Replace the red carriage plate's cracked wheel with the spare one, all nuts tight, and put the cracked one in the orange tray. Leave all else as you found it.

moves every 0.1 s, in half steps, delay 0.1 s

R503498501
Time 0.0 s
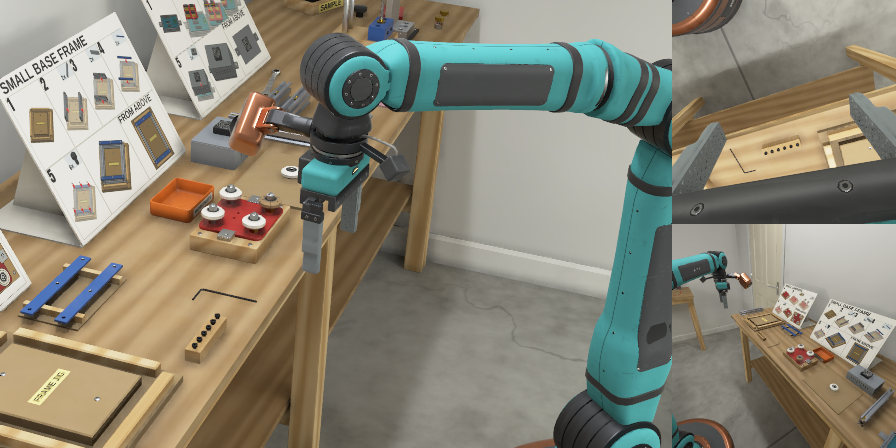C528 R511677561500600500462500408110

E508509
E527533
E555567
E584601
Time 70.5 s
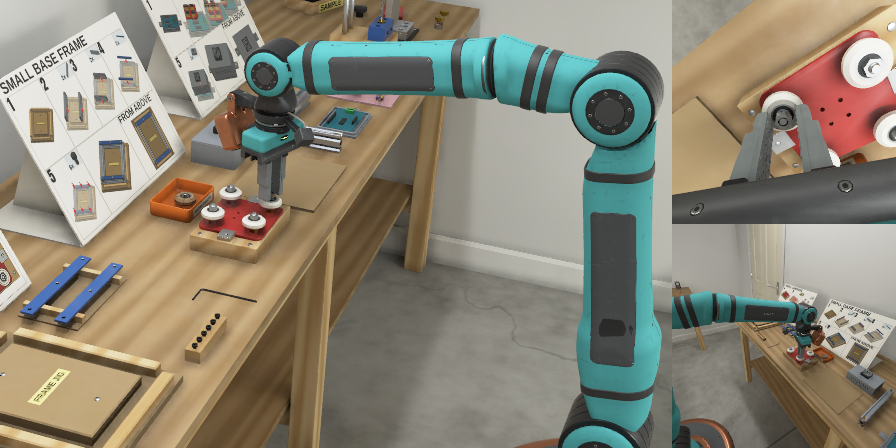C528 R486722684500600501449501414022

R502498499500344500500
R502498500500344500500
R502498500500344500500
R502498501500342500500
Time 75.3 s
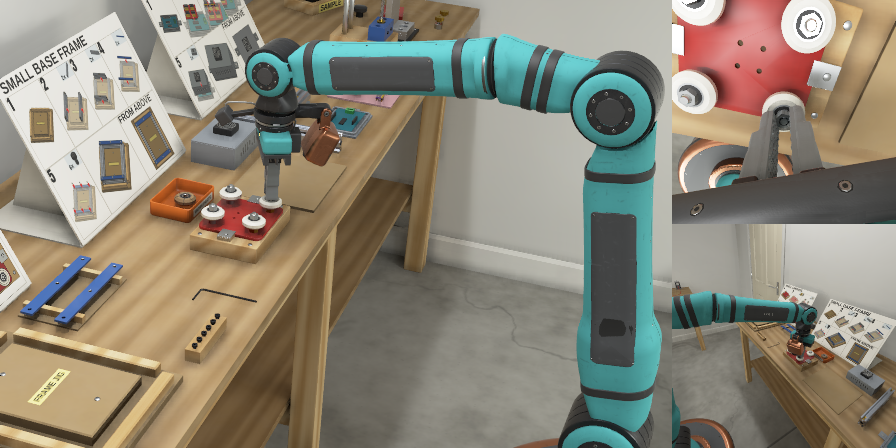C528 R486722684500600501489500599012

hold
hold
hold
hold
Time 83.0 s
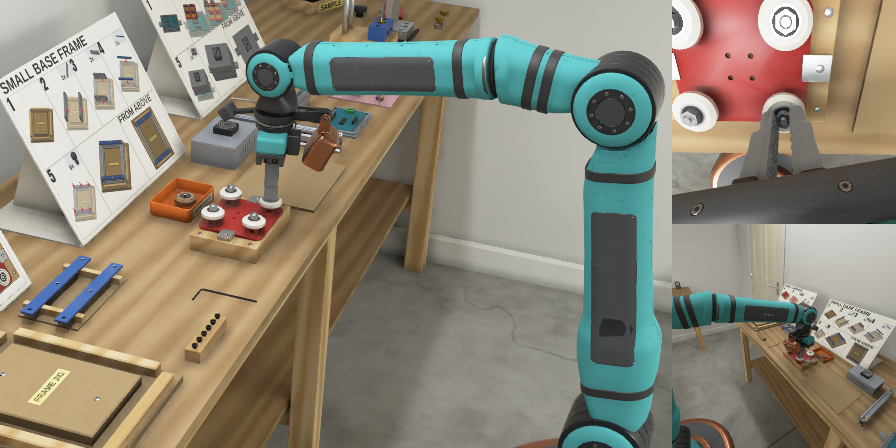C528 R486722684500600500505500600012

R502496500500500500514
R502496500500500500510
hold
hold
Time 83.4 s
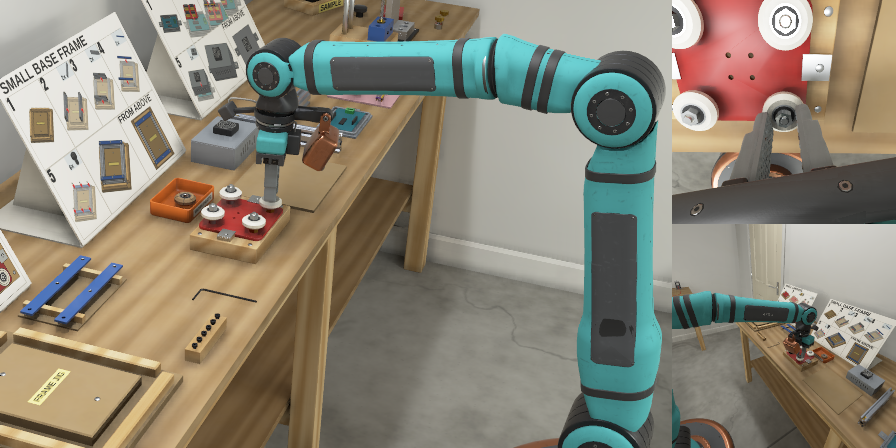C528 R486722684500600500505500600022

R500498498500492500500
R502498498500454500500
R502498498500408500500
R502498500500372500500
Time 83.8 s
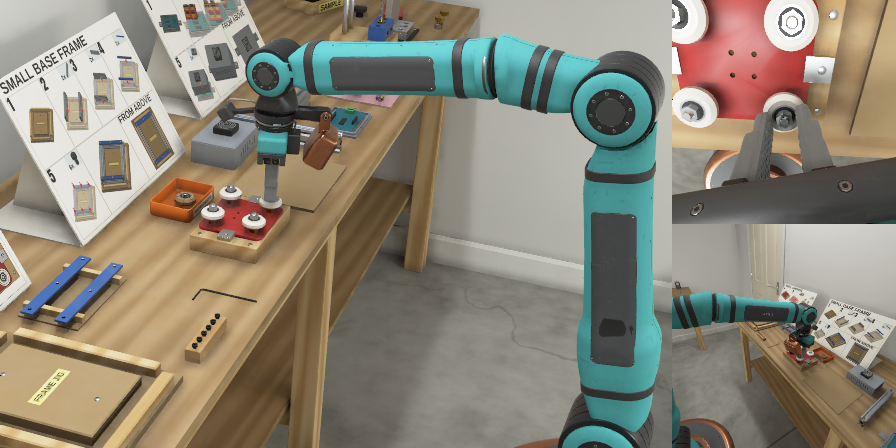C528 R486722684500600500500500600022

R502498500500354500500
R500498500500346500500
R501498498500344500500
R501498498500344500500
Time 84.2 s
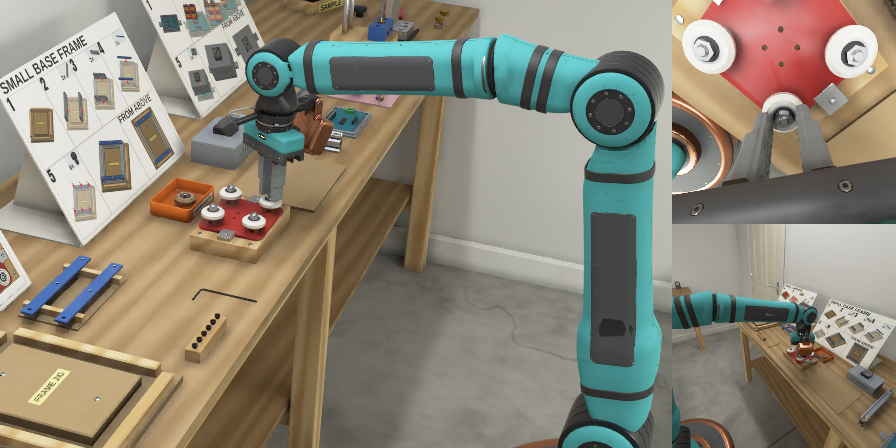C528 R486722684500600500427500568022

R502498499500344500500
R502498499500344500500
R502496500500342500500
R502496500500342502500
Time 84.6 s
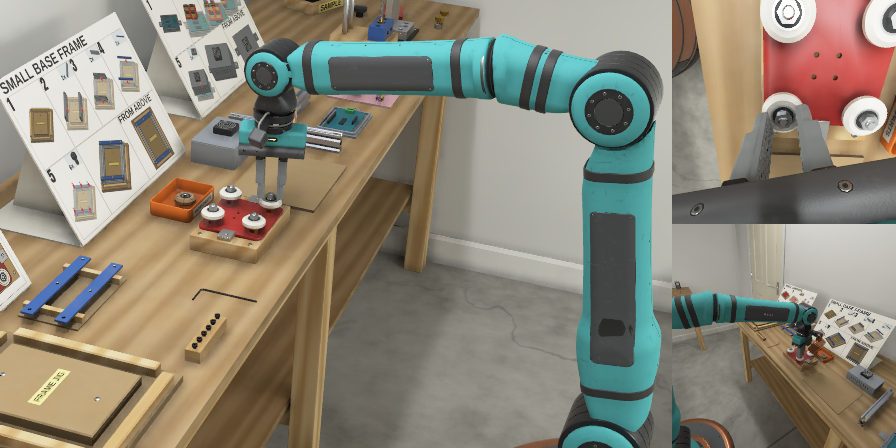C528 R486722684500600500400500492022

R502496498500342502500
R503498499499344502500
R503498500500344500500
R503498500500344500500
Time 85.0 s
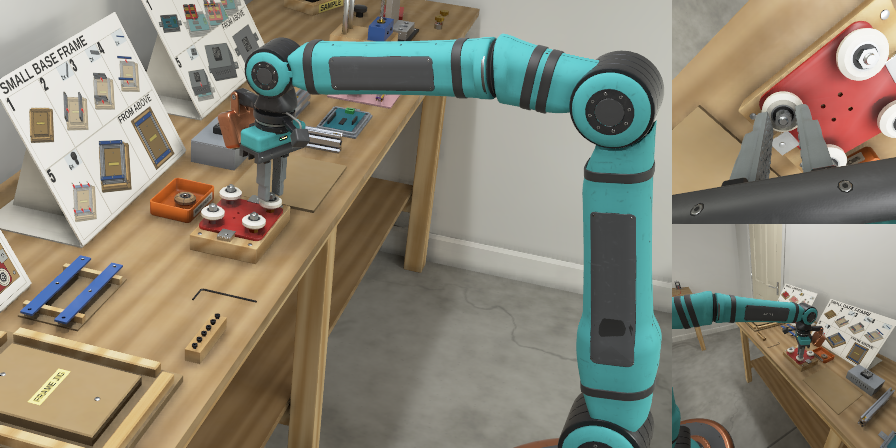C528 R486722684500600500440500420022

R502498499500344500500
R502498499500344500500
R502498500500344500500
R502498500500342500500
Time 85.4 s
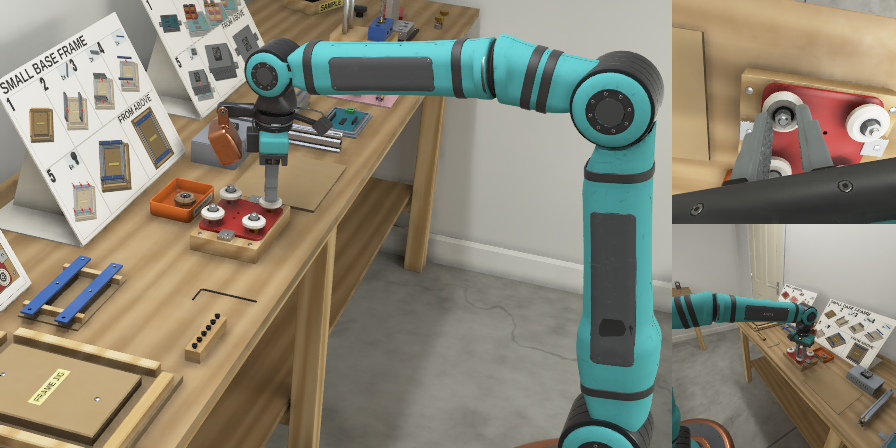C528 R486722684500600500519500402022

R502498501498342499500
R501498498498342499500
R501498498500344500500
R502498499498344501500
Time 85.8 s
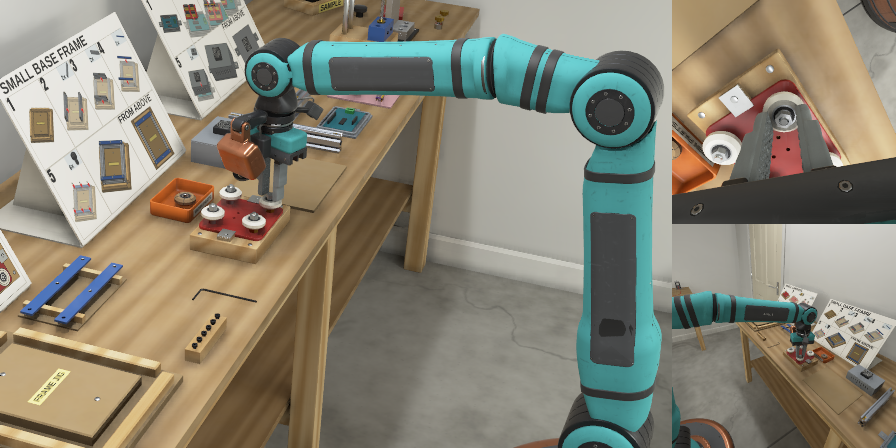C528 R486722684500600500586500448022

R502496499500348500500
R502496500500366500500
R502498500500392500500
R502498500500430500500
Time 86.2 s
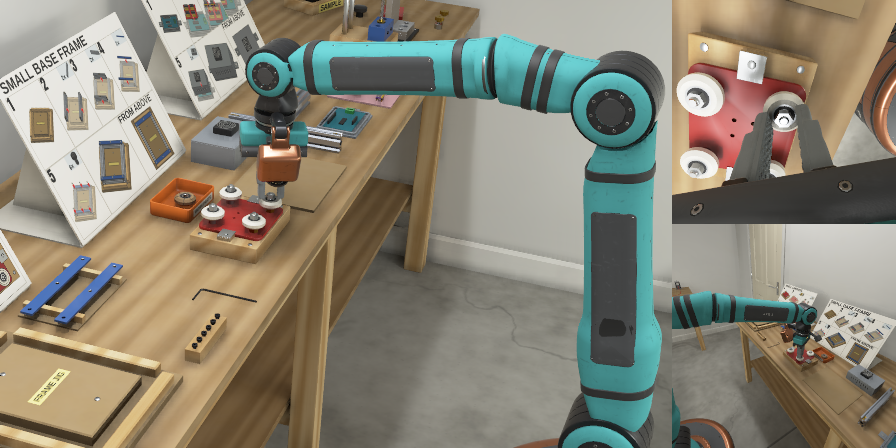C528 R486722684500600500597500524022

R502500501
hold
hold
R501498498
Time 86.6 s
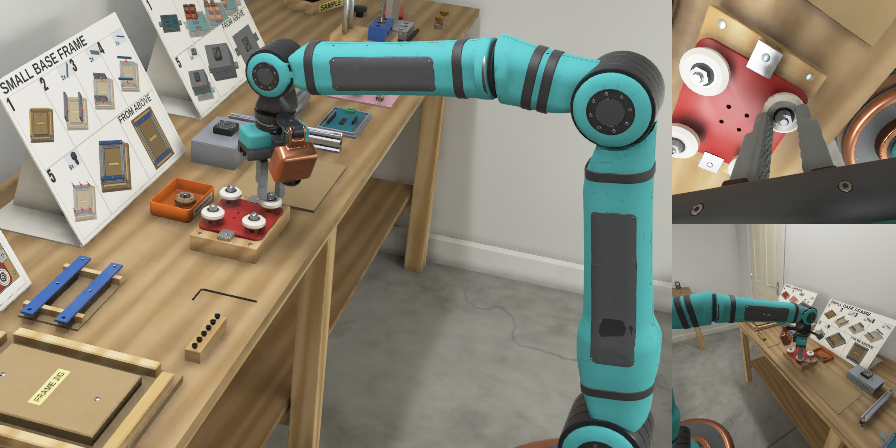C528 R486722684500600500589500545022

R501498498500500500478
hold
hold
hold
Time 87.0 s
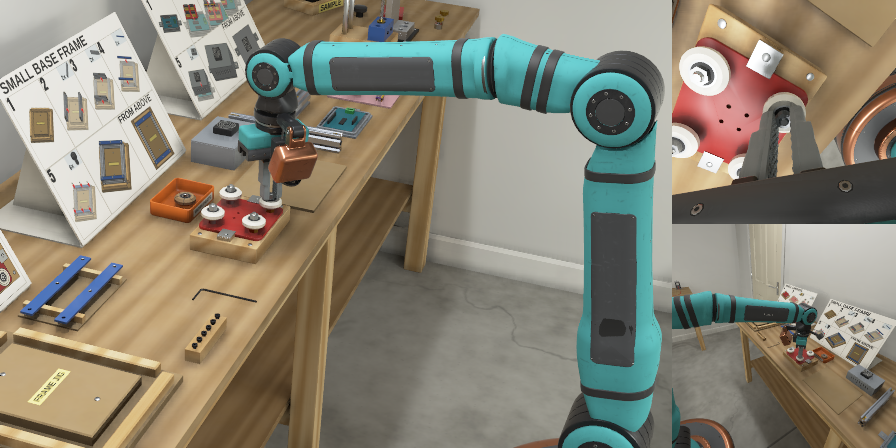C528 R486722684500600500589500545012

R501498498500508500500
R501498498500546500500
R501498498500592500500
R501498498500628500500
R502498499500646500500
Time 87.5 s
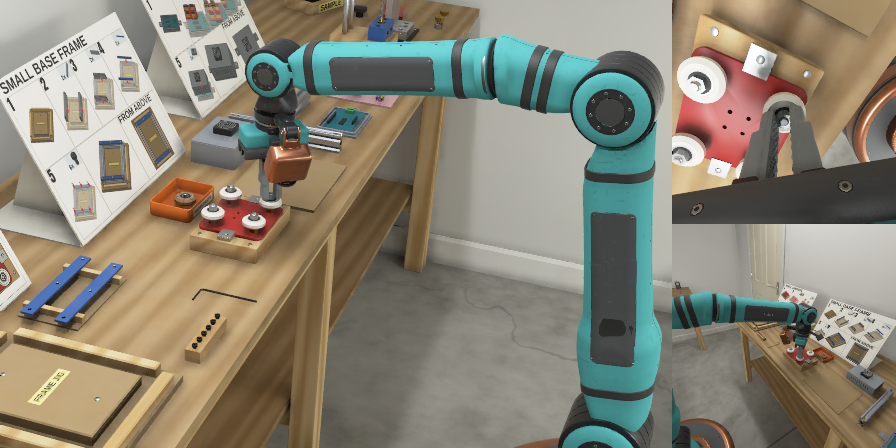C528 R486722684500600500596500528012

R502498500500652500500
R502498500500656500500
R502498499500656500500
R502498499500656500500
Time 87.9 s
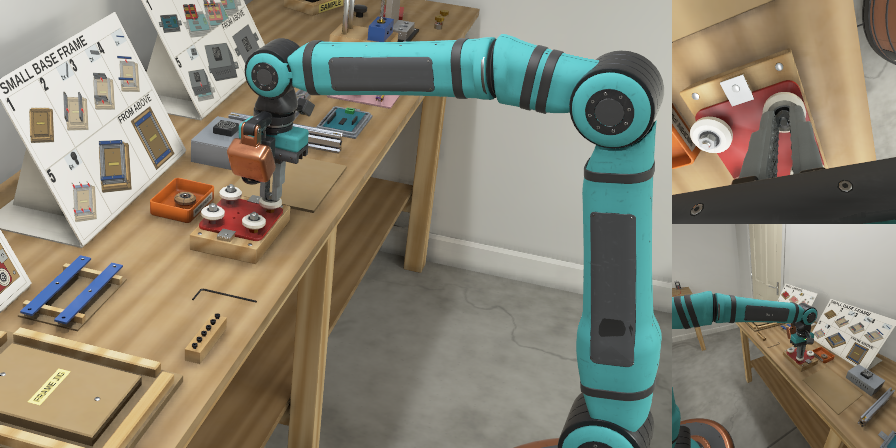C528 R486722684500600500588500452012

R502498499500656500500
R501498498502656501500
R501498498502658501500
R502498499502658500500
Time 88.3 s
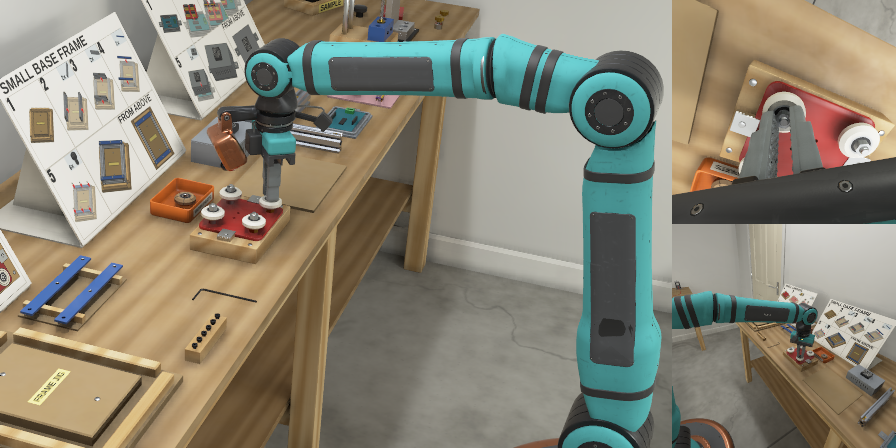C528 R486722684500600500523500403012

R502498498502658500500
R502496500500656500500
R502496499500656500500
R502496499500656500500
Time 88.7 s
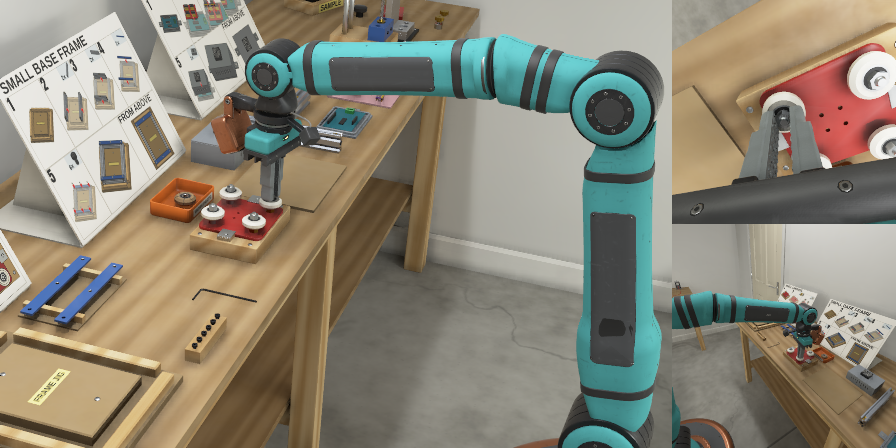C528 R486722684500600500443500418012

R501496499500656500500
R501496498500656500500
R501496498500658500500
R502496498500658500500
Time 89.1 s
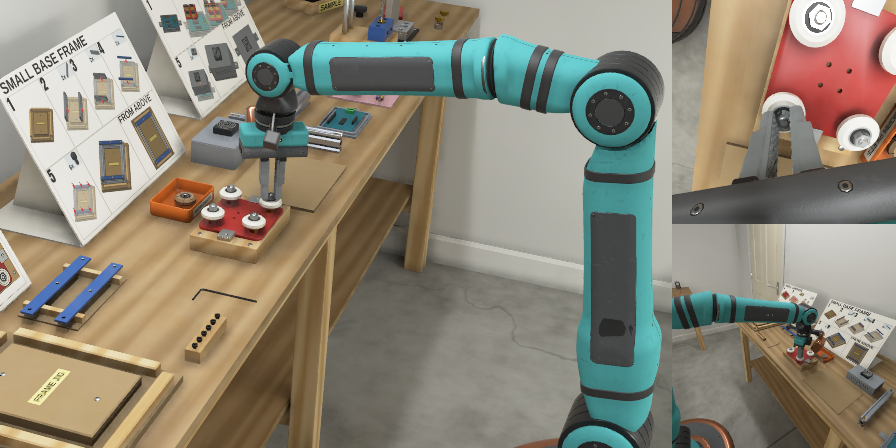C528 R486722684500600500401500487012

R502496498500658500500
R502496499500656500500
R502496499500656500500
R502496499500652500500
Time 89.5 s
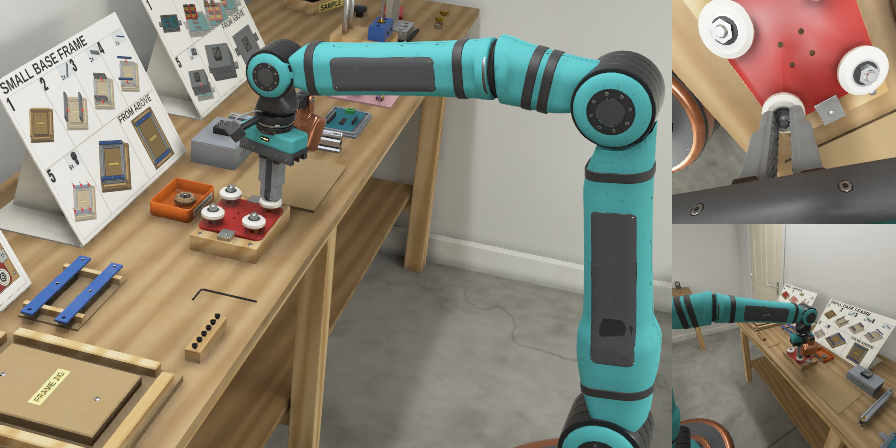C528 R486722684500600500424500565012

R501496498500634500500
R501496498500608500500
R501496498500570500500
R502496498500538500500
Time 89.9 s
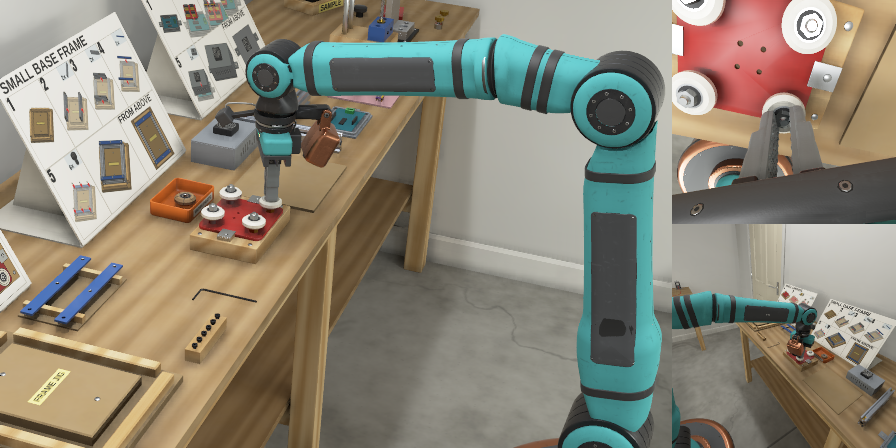C528 R486722684500600500489500599012

hold
hold
hold
hold
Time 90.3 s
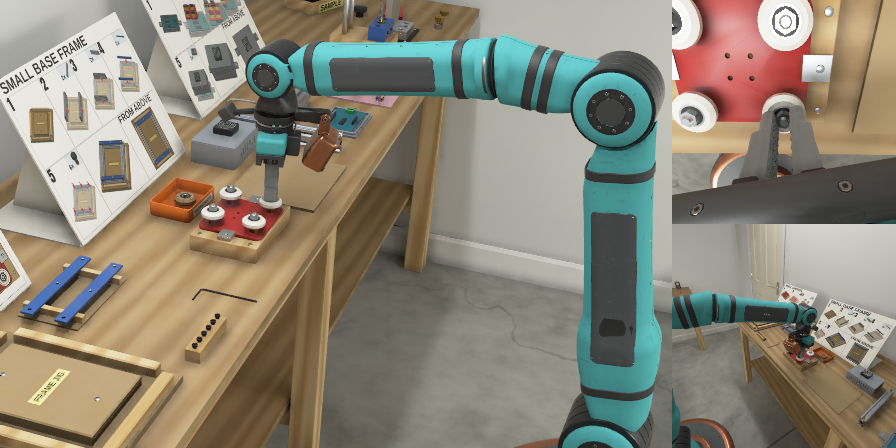C528 R486722684500600500505500600012

R502496500500500500514
R502496498500500500510
hold
R500498500
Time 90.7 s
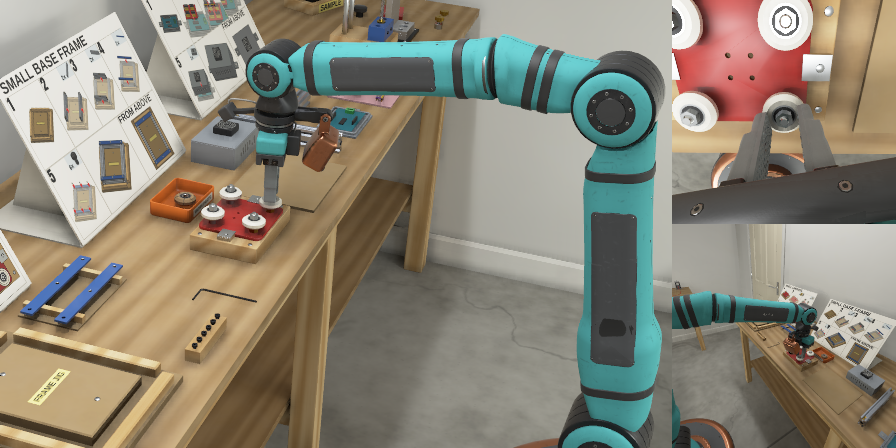C528 R486722684500600500505500600022

R500498500500492500500
R502498500500456500500
R502498500500412500500
R502498500500378500500
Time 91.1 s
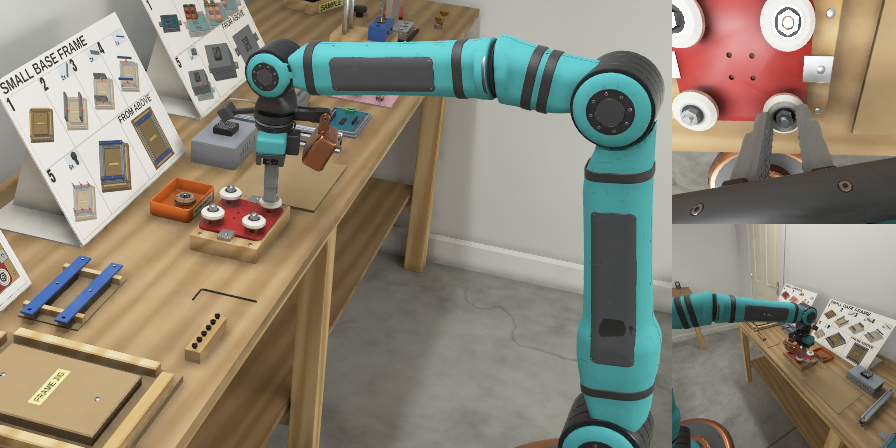C528 R486722684500600500500500600022

R502498500500360500500
R502498499500352500500
R501498498500350500500
R501498498500350500500
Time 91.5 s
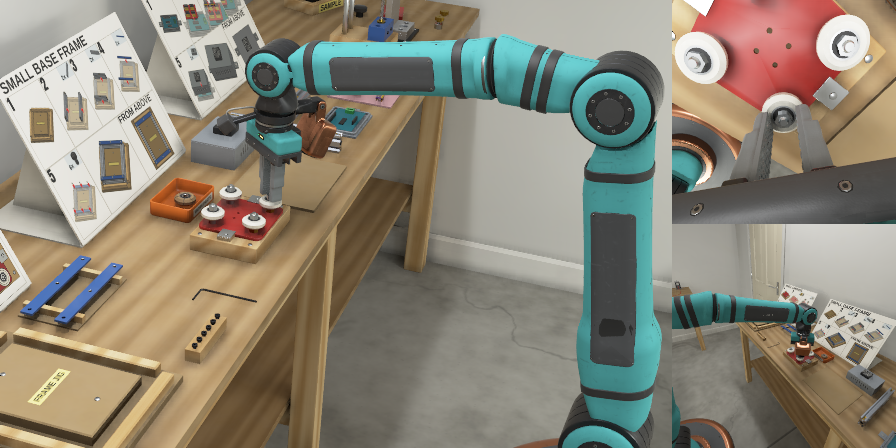C528 R486722684500600500437500578022

R502498499500350500500
R502498499500350500500
R502496499500350500500
R502496500500350500500
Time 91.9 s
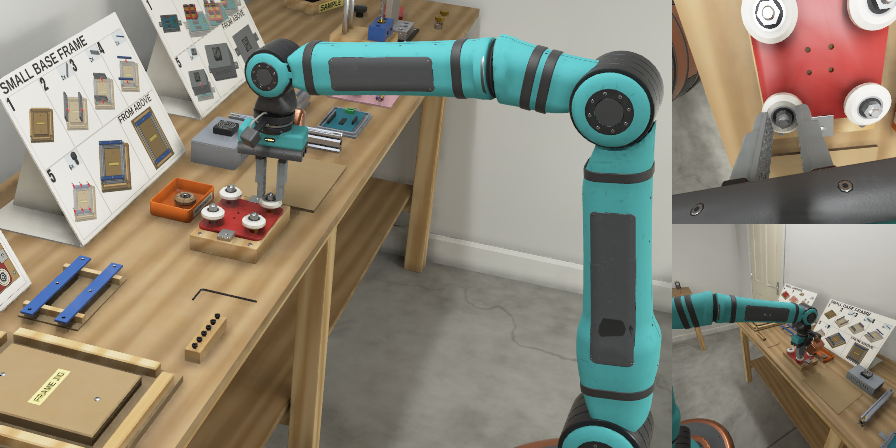C528 R486722684500600500400500509022

R502498500500350500500
R503498499499350502500
R503498499499350502500
R501498498499350502500
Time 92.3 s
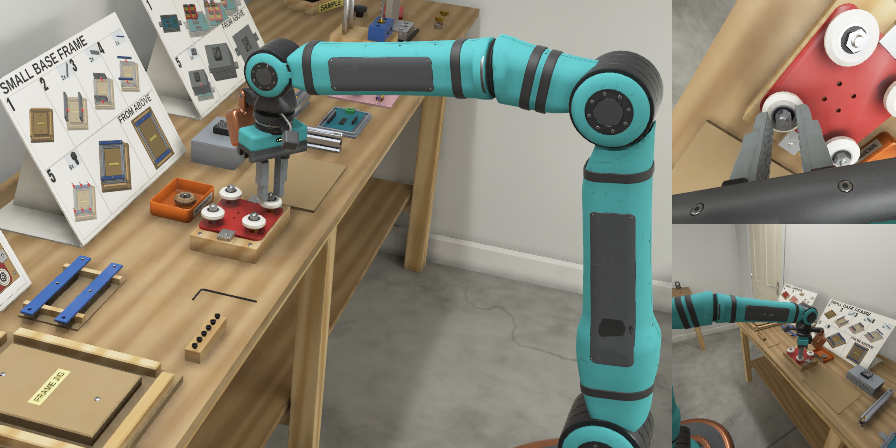C528 R486722684501600500425501434022

R502498499500350500500
R502498499500350500500
R502498499500350500500
R502496500500350500500
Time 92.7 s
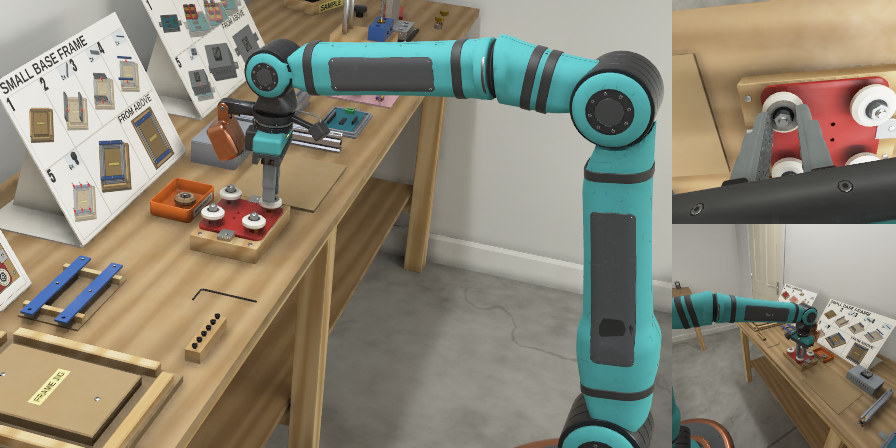C528 R486722684500600500495500400022

R502496500500354500500
R502498501500374500500
R503498499500402500500
R501500498500438500500
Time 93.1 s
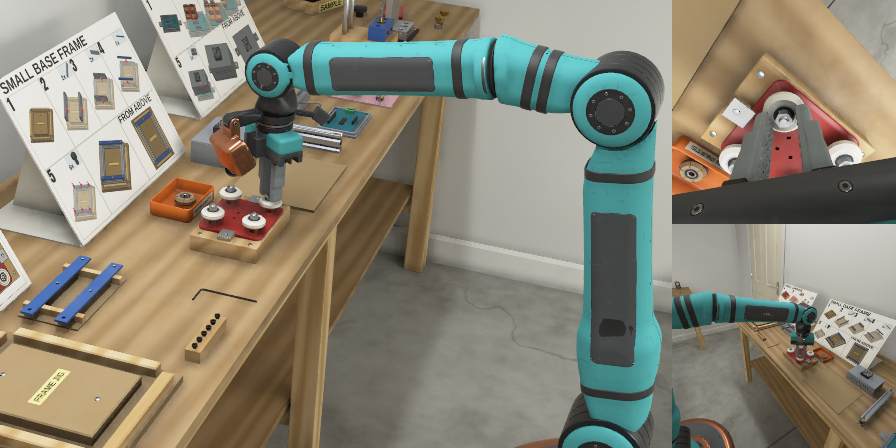C528 R486722684500600501566500425022

hold
hold
hold
hold
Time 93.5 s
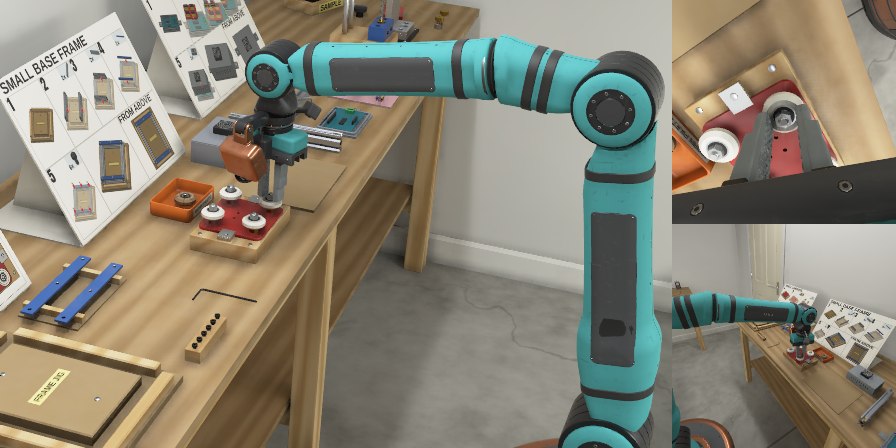C528 R486722684500600501584500445022

R503498501500500500478
hold
hold
R502498499
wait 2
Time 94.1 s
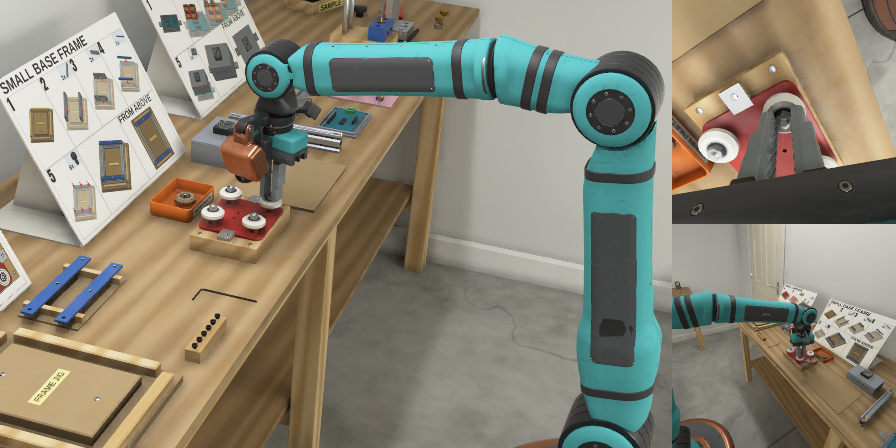C528 R486723684500600501584500445013

R502498499500508500500
R502498499498546501500
R502498499498592501500
R502498499500628500500
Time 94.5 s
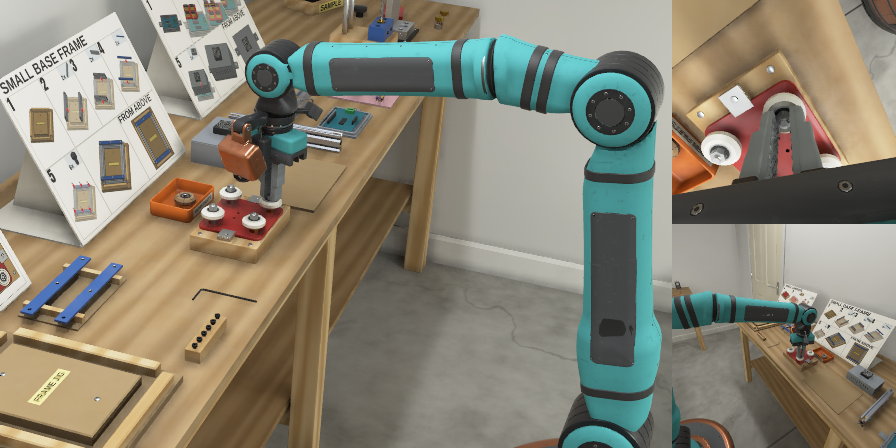C528 R486723684500600500577500437012

R501498499500646500500
R501498498500652500500
R501498498500656500500
R500498498500656500500
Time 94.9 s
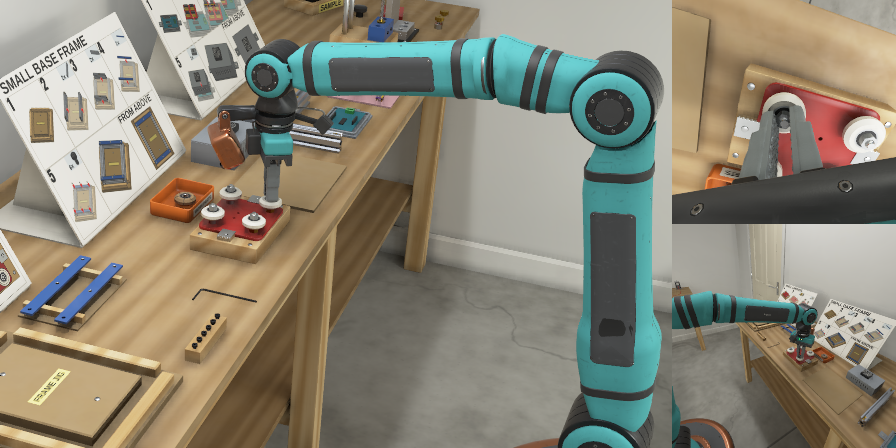C528 R486723684500600500512500401012

R502498498500656500500
R502498500500656500500
R502498499502658499500
R502498499502658499500
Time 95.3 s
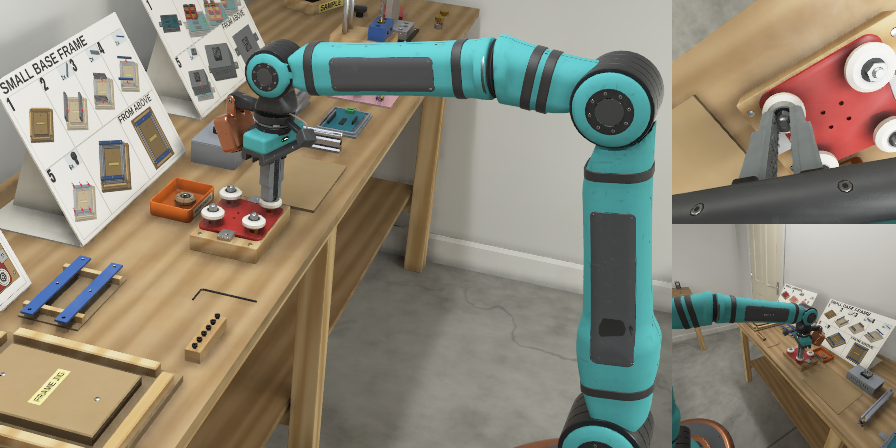C528 R486723684500600500435500424012

R501498499501658499500
R501498498500656500500
R501498498500656500500
R502498498500656500500
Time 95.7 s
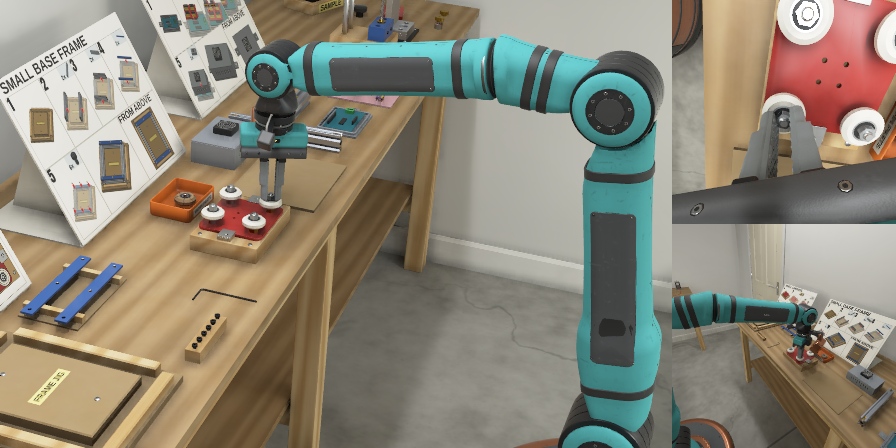C528 R486723684500600500400500498012

R502498500500654500500
R502498499500644500500
R502498499500630500500
R502498499500616500500
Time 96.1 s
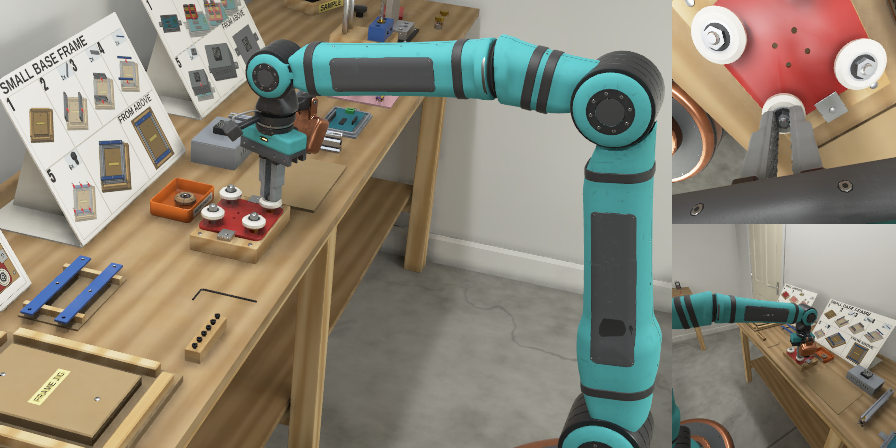C528 R486723684500600500429500571012

R501496498500606500500
R501496498500592500500
R503496499500576500500
R502496499500550500500
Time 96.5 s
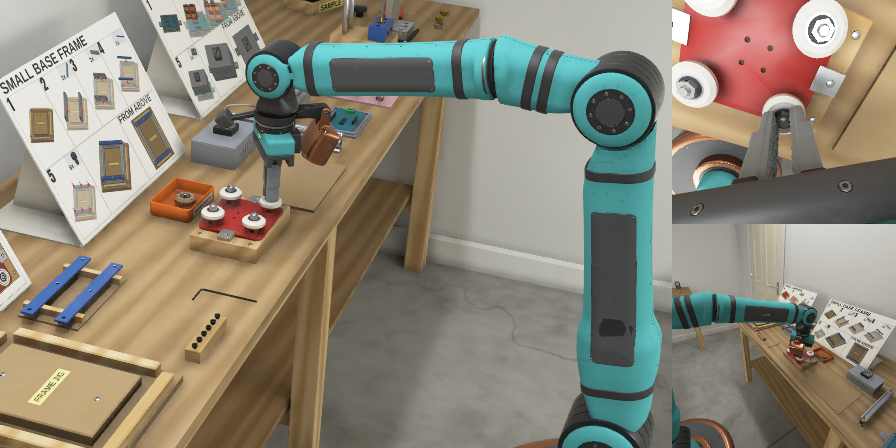C528 R486723684500600500476500597012

hold
hold
hold
hold
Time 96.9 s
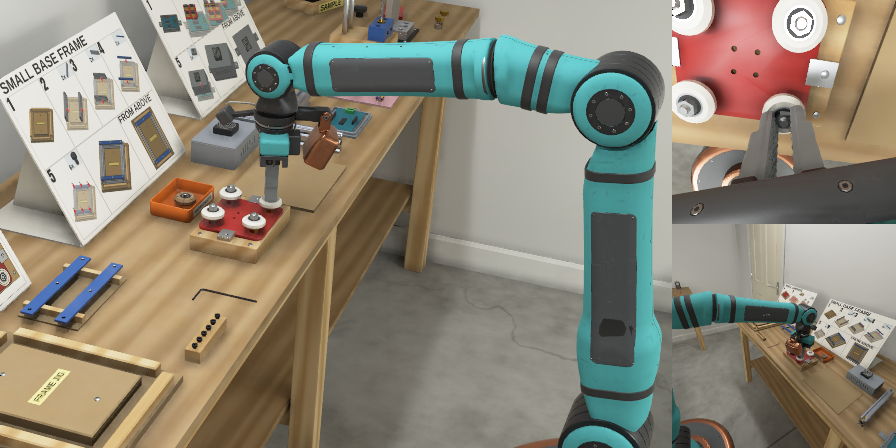C528 R486723684500600501492499600013

hold
R502496498498504500515
R502496498500504500513
hold
R500498500500500500500
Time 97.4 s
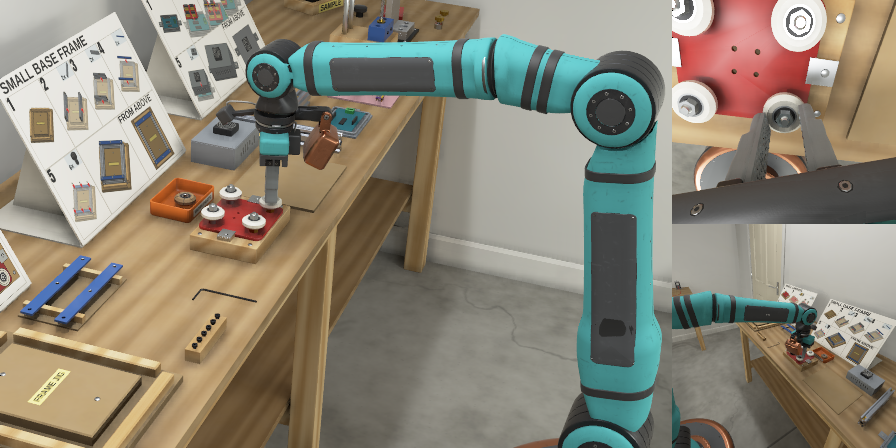C528 R486722684500600500493500600026

R500490500
R502474500
R502450500
R502424500
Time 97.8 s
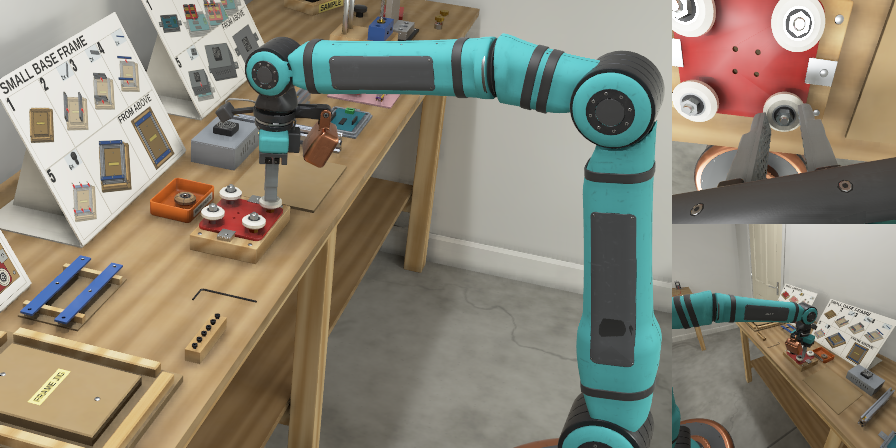C528 R486721684500600500493500600026

R502400498500500500540
R502382498500500500540
R502384498500500500540
R502398500500500500540
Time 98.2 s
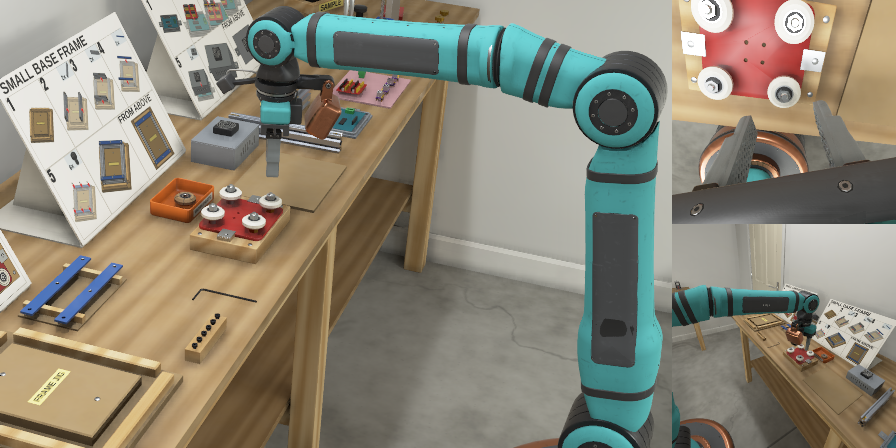C528 R486706684500600500493500600062

R502426500500500500540
hold
hold
R502492498
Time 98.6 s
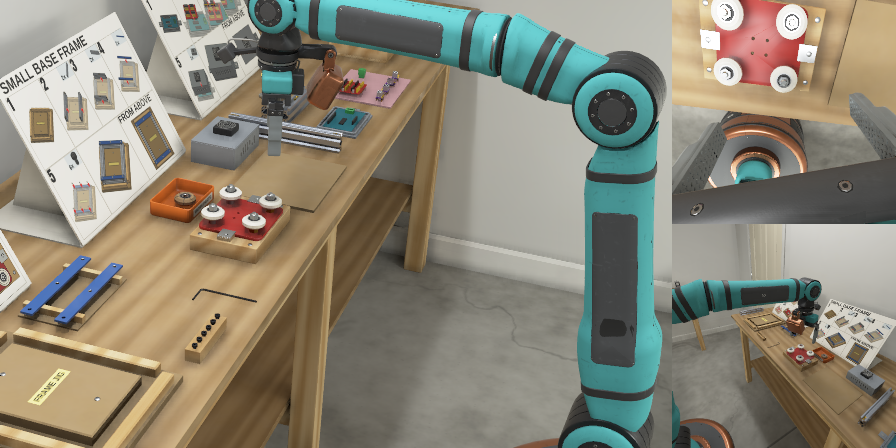C528 R486695684500600500493500600110

hold
hold
hold
hold
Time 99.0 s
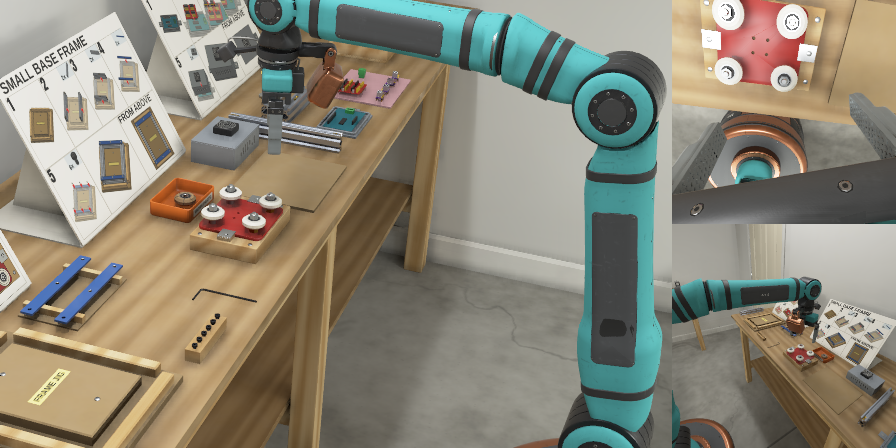C528 R486695684500600500493500600110

hold
hold
hold
hold
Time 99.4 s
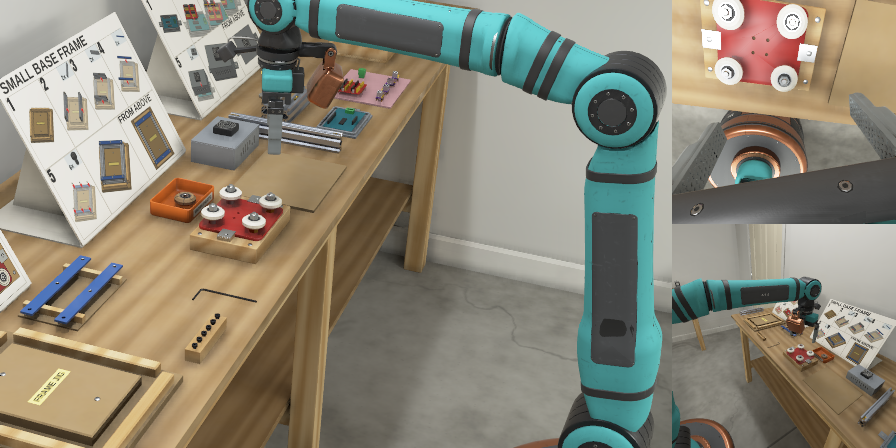C528 R486695684500600500493500600110

done
